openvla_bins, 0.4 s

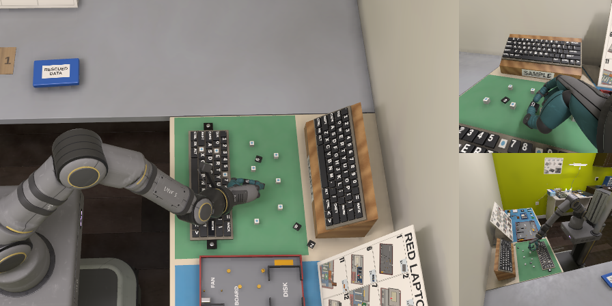R 43 68 1515, 7 -28 96, 99 13 -3, 5, tips 15 26 91, 15 50 92, 5 37 56. Base. Camera 1443, 4 -43 -90

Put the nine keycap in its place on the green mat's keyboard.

104 141 134 121 119 110 0 128 128 128 128 128 128 128 128 128 128 128 128
